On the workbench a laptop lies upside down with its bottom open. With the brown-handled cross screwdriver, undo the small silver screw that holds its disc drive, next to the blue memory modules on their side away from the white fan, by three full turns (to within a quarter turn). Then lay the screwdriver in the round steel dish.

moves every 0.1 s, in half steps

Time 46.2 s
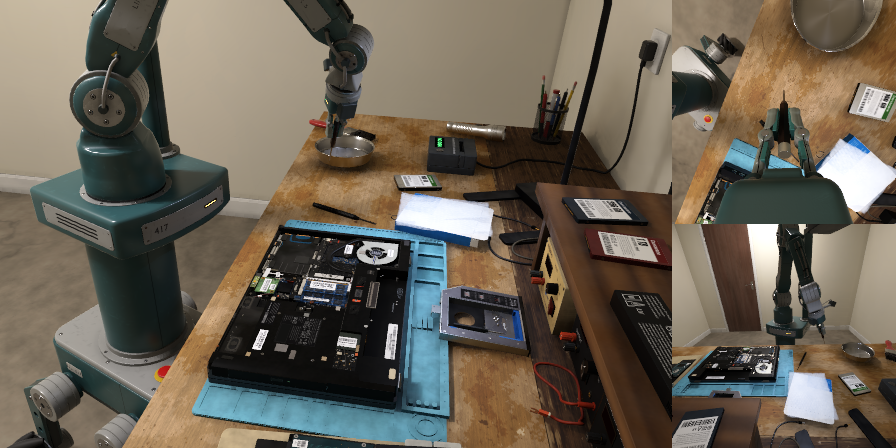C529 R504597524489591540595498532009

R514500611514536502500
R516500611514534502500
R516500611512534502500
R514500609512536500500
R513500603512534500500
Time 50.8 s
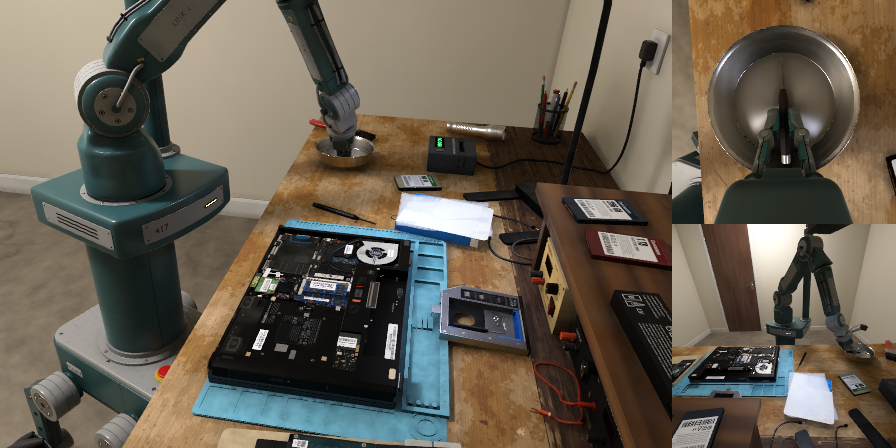C529 R510625563510581557598501483009

R498496498500500500512
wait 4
R498498500
hold
hold
R498492498
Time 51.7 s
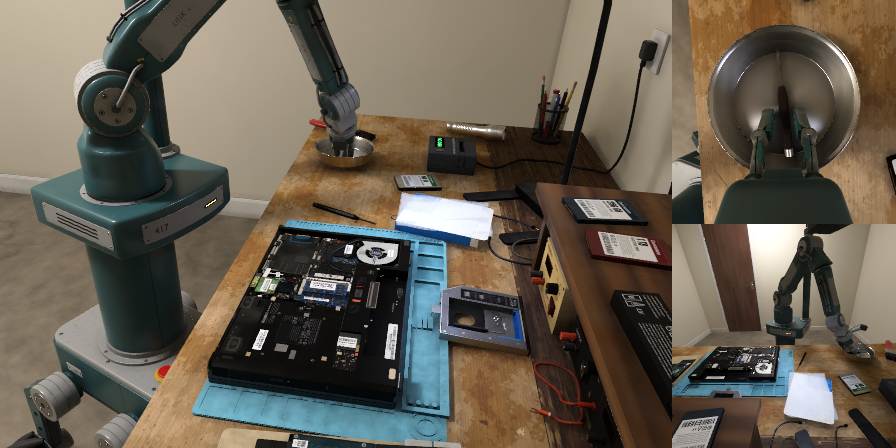C529 R510625563510581557598501483021

R496484499498500498500
R496468500
R496446502
R499426504
R499414508
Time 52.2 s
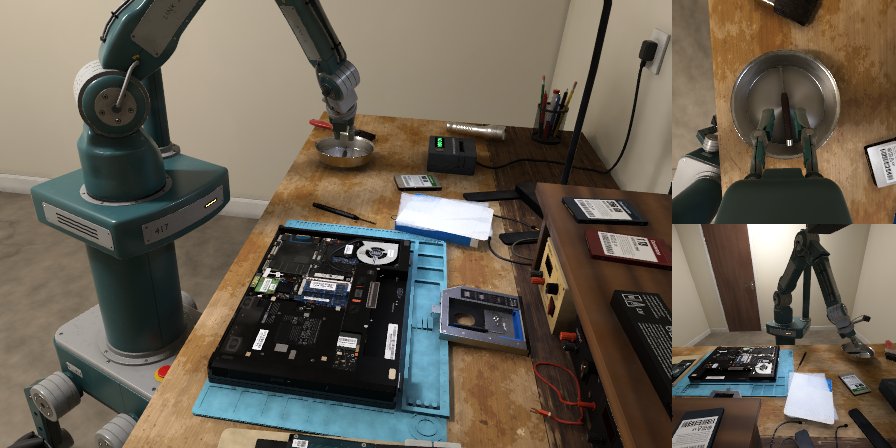C529 R510612564510582557598500483021

R499424508
R499444506
R500466504
hold
R498494500
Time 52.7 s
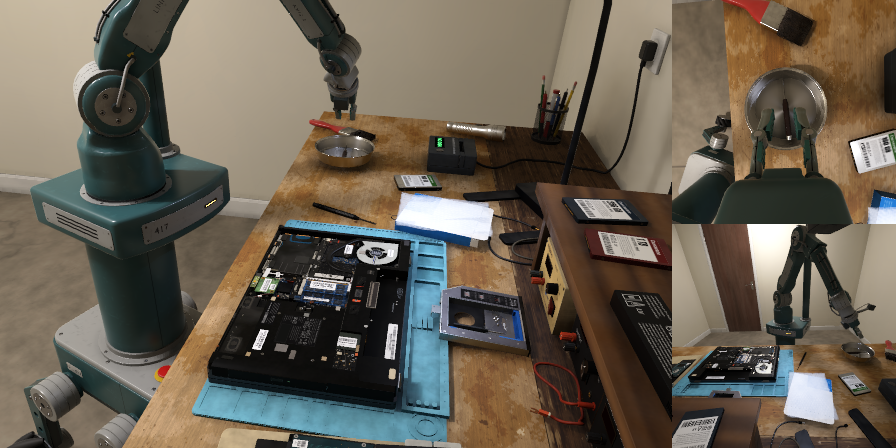C529 R511602566510582557598500483021

hold
hold
R498498498
hold
hold
